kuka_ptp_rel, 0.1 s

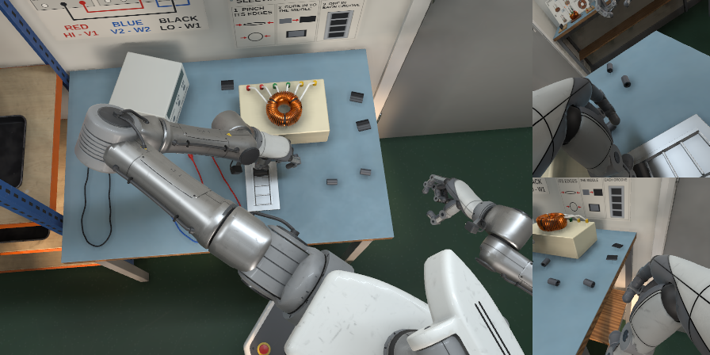R joints 39 45 -75 121 36 -35 65, 458 20 92, -34 47 -82, 81 58 0, 27, tips 15 21 122, 17 81 123, 7 47 80, -11 43 71. L joints 9 93 -58 126 89 -15 -31, 356 404 45, -7 -6 -100, -58 81 0, 27, tips 15 -20 123, 16 -81 124, 7 -47 81, -11 -43 71. Torso joints 811. Base. Camera -28 172 1382, 25 17 -95, 52 -85 -2

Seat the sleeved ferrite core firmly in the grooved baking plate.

R: PTP_REL {A1 0.17, A2 0.11, A3 -0.04, A4 0.08, A5 0.13, A6 0.04, A7 0.09}
R: GRIP(26.6)
L: PTP_REL {A1 -1.26, A2 0.93, A3 1.53, A4 -1.30, A5 5.78, A6 -0.52, A7 -5.36}
L: GRIP(27.5)
SET_torso({t1 -1.3})
